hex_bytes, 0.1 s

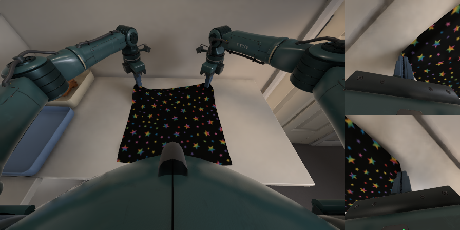R 168 398 505, 0 100 0, 64 0 77, 2. L -163 399 514, 0 100 1, 62 1 -79, 2. Base. Head 0 52. Camera 1249, 0 78 62, 100 0 0

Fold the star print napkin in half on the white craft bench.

7D97D57977EA81277BFC97D283778B80D807868F82800800800800800
